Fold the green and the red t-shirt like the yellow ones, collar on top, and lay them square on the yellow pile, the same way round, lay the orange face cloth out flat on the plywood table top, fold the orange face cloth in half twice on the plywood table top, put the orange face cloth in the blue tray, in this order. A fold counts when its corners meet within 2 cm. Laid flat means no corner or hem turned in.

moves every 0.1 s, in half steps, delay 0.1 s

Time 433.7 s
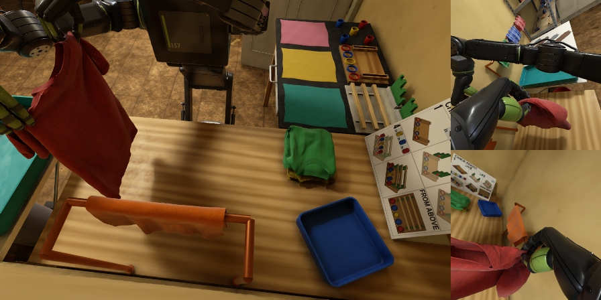C559 R409579314518598487579478443000t516547621i521559626m504554624r488551621l472553609e374584389 L413580373493600497590508543000t518452621i523439626m505445624r487449622l472447609e510560378

hold
hold
hold
hold
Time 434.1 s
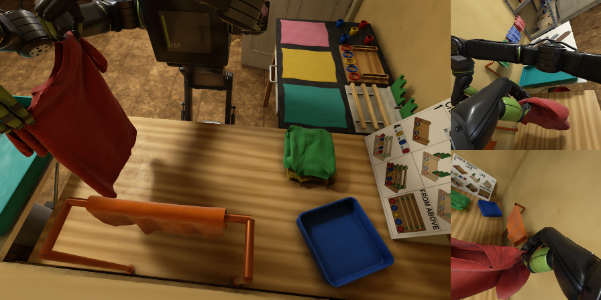C559 R409579314518598487579478443000t516547621i521559626m504554624r488551621l472553609e374584389 L413580373493600496590508543000t518452621i523439626m505445624r487449622l472447609e510560378

hold
hold
hold
hold
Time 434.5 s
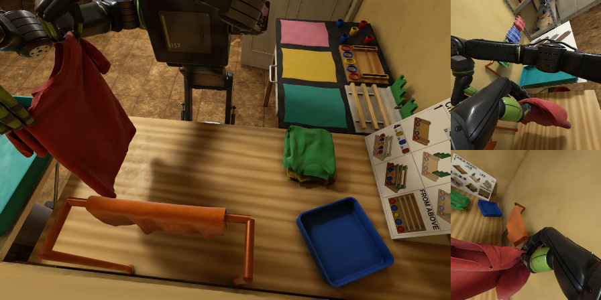C559 R409579314518598487579478443000t516547621i521559626m504554624r488551621l472553609e374584389 L413580373493600497590508543000t518452621i523439626m505445624r487449622l472447609e510560378

hold
R503498502
hold
hold
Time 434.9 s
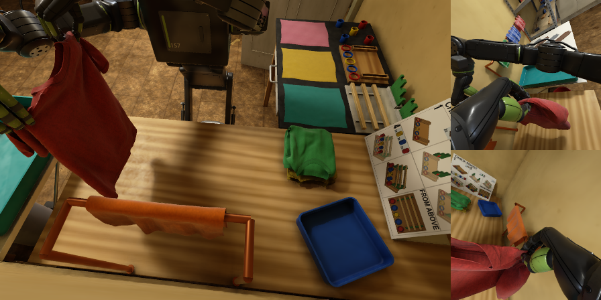C559 R409579314518598487579478443000t516547621i521559626m504554624r488551621l472553609e374584389 L413580373493600497590508543000t518452621i523439626m505445624r487449622l472447609e510560378

hold
hold
hold
hold
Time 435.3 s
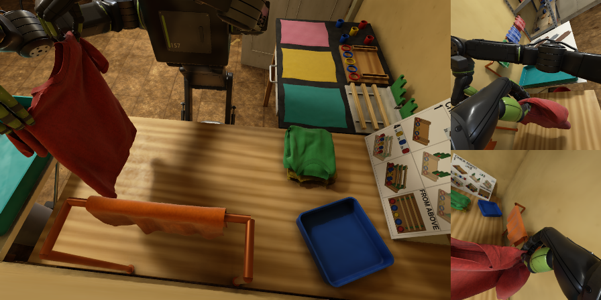C559 R409579314518598487579478443000t516547621i521559626m504554624r488551621l472553609e374584389 L413580373493600497590508543000t518452621i523439626m505445624r487449622l472447609e510560378

hold
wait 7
R499510504 L503508507e506496502
R497526505 L503524510e513492502
R495542507 L504540508499502502500e516504494
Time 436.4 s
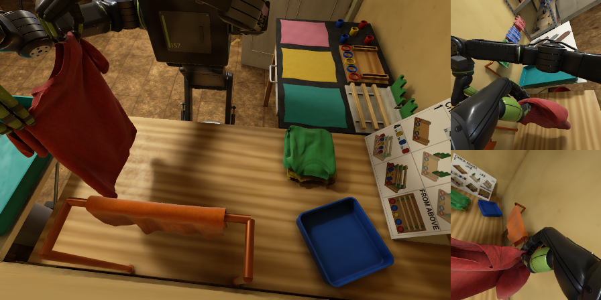C559 R409581314517598487579478443000t516547621i521559626m504554624r488551621l472553609e372587389 L413581374493600497590508543000t518452621i523439626m505445624r487449622l472447609e512559379

R497552508 L504552505e515518486
R504558505 L508558503
R510558503 L513556502
R520558502 L522556501501500498500
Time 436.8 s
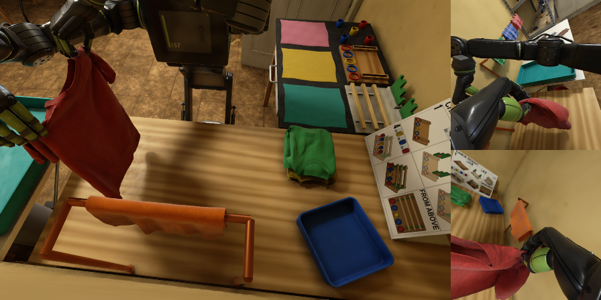C559 R408593315518598487579478443000t516547621i521559626m504554624r488551621l472553609e367597391 L414593374492600496590508542000t518452621i523439626m505445624r487449622l472447609e515563376

R526554501498498499500 L527554500
R529552501 L529554501501500498500
R529550501498500499500 L528552503
R533548502 L532550503500500497500e526518491
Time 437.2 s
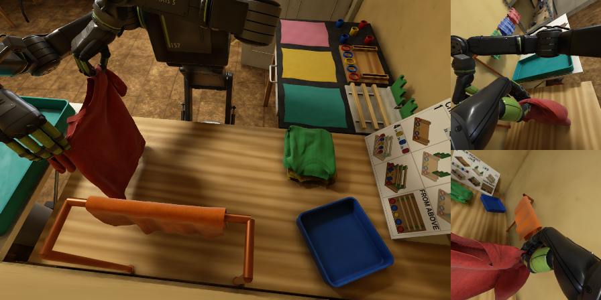C559 R413605315518597487580477444000t516547621i521559626m504554624r488551621l472553609e366606392 L419605374493600497591507542000t518452621i523439626m505445624r487449622l472447609e521569372

R537546500500500497500 L536548501e532514493
R542544500 L542546500501500498500
R543542499 L544544500
R547542497500498500500 L546544498501498498500
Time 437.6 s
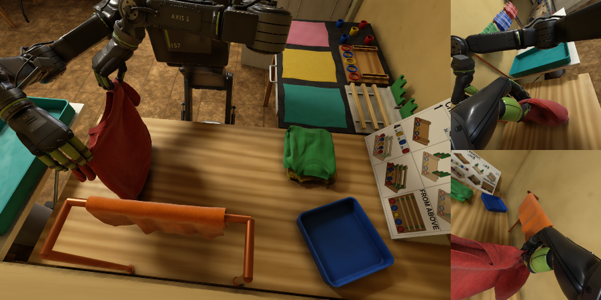C559 R421616314519597486579476444000t516547621i521559626m504554624r488551621l472553609e367612392 L427617374495600498591506542000t518452621i523439626m505445624r487449622l472447609e529573370

R548540498498498499500e512520494 L546540498e540538489
R549538501 L548540498
R550538502 L550538499
R553536498498498499500 L552536500500498497500
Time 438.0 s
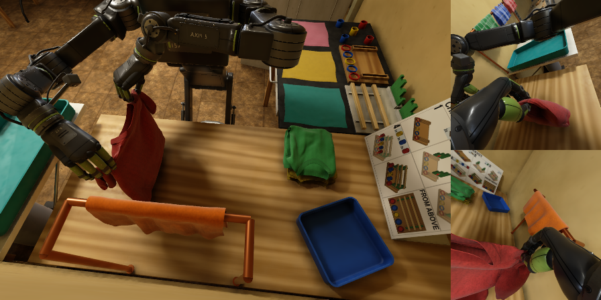C559 R431625313520597486580476445000t516547621i521559626m504554624r488551621l472553609e370617391 L437626372495600498590505543000t518452621i523439626m505445624r487449622l472447609e538580369

R551536497 L552534500
R548536498 L550534499
R550538499 L548534498
R552538500498498499500 L548536498501498498500
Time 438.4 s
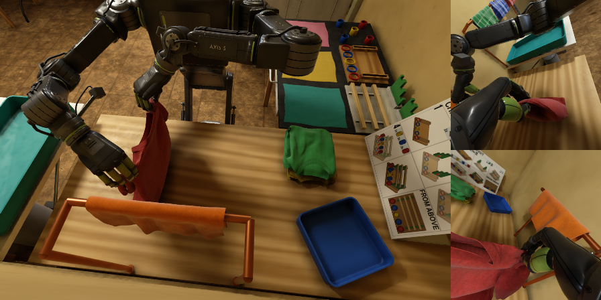C559 R442634312521597486580475445000t516547621i521559626m504554624r488551621l472553609e374622389 L448634372496600497590505543000t518452621i523439626m505445624r487449622l472447609e549586370

R550534499 L550538496
R550536499 L550538496e553522516
R548538498 L548538498
R546540498498498499500 L547538499501498498500
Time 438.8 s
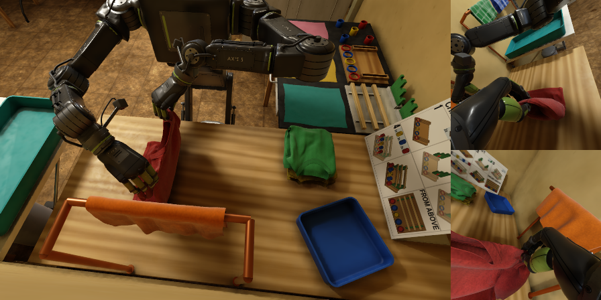C559 R453642311521597486580474446000t516547621i521559626m504554624r488551621l472553609e380626386 L458643370497600498590504544000t518452621i523439626m505445624r487449622l472447609e559591373

R544540500 L547540499
R543540499 L546540498
R543542499 L543540499
R543542499498500499500 L543542499501498498500
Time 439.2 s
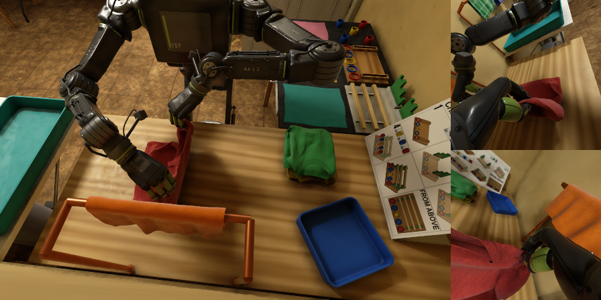C559 R463652310522596485581474447000t516547621i521559626m504554624r488551621l472553609e387631385 L468652370497600498589503545000t518452621i523439626m505445624r487449622l472447609e569598378

R541542497e531514495 L544544497
R540542499498500499500e531514495 L541544497
R542542500e532516496 L540544499500500497500
R542544500500498497500 L542542500
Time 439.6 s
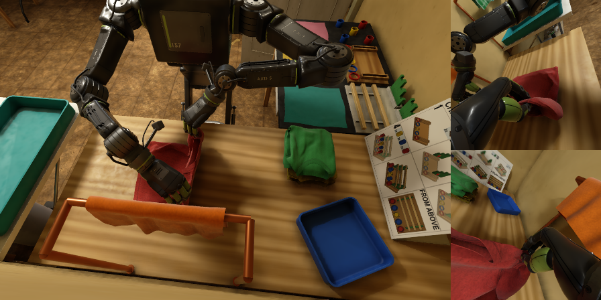C559 R472662309522596485581473448000t516547621i521559626m504554624r488551621l472553609e393634384 L478662369498600499589502546000t518452621i523439626m505445624r487449622l472447609e577603384

R541540497 L543540499501498498500
R541540497497500498500 L543542499
R543540499 L542540496
R543540499 L544542497500498497500
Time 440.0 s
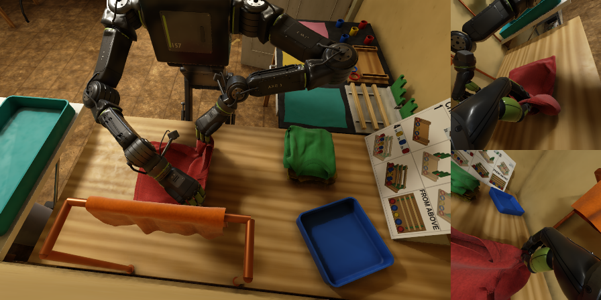C559 R482671308524596484581471448000t516547621i521559626m504554624r488551621l472553609e402638384 L488671368499600500589501546000t518452621i523440626m505445624r487449622l472447609e584607391

R544538497 L544542497e522508528
R544538500 L543540499e522502528
R544540500498498499500 L542538500500498500500
R544540500 L544538500
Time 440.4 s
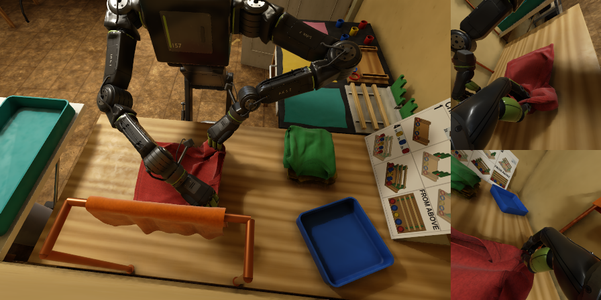C559 R492680307524596484581471449000t516547621i521559626m504554624r488551621l472553609e413641384 L498681367500600500588500547000t518452621i523440626m505445624r487449622l472447609e589609397

R543538501e552492496 L546538498
R546536501e555480492 L547536499500498500500
R544532497e563478494 L544536500
R536526498e562484500 L536530498500498500500
